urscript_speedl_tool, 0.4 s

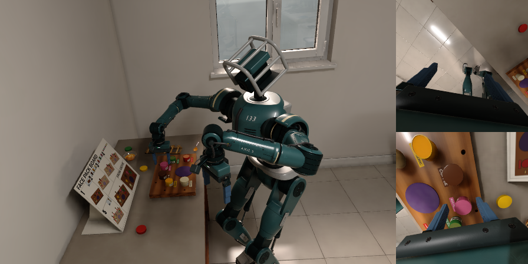R -282 932 1410, 0 100 -2, -100 0 5, 65. L 4 666 812, 0 100 0, -52 0 86, 110. Base. Camera 1017, -4 47 88, 100 9 0

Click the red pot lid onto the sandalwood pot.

speedl(in_tool([0.224, 0.019, -0.031, -0.04, 0.23, 0.38]), a=5) # right
rq_move(105) # right
speedl(in_tool([0.000, 0.000, 0.000, 0.00, 0.00, 0.00]), a=5) # left
rq_move(0) # left
set_base([0.000, 0.000, 0.000])
